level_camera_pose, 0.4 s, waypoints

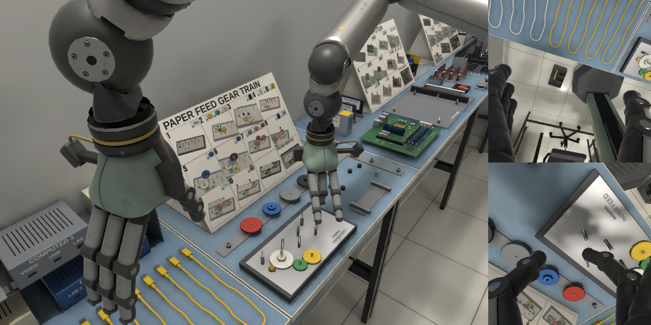R 144 531 661, 0 100 -2, 9 -2 -100, 43, tips 0 -38 145, 23 100 131, 0 23 147, -23 101 131. L -115 305 286, 0 100 0, 49 0 87, 126, tips 0 76 145, 23 -74 147, 0 -74 147, -23 -74 147. Base. Camera 1426, -3 55 84, 100 5 0
R536633415500600498509498400043t500500500i500500500m500500500r500500500 L471576321500600500549500587126t500500500i500500500m500500500r500500500 B500500500

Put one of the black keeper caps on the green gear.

R545633427500600498482498402031t500509500i500502498m500494499r500501499 L471576322500600500549500587126
